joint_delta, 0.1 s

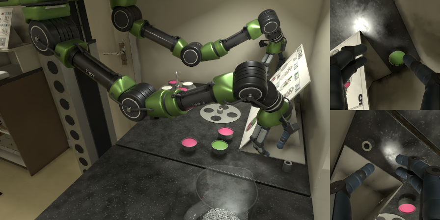R joints 3 52 62 30 -78 140, 805 -191 937, 10 6 -99, -76 -64 -11, 35, tips 0 -27 145, 12 26 146, -12 26 147. L joints 5 57 63 -29 -91 -140, 775 330 986, -1 1 -100, 61 79 0, 59, tips 0 39 145, 12 -38 146, -12 -38 146. Torso joints 504. Base. Camera 771 -762 1353, -41 78 -48, 90 43 -7

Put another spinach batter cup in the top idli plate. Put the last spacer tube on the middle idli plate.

R496533409508565465501t500500500i500500501m500500501 L501505457499535517501t500500500i500500500m500500500 B500500500
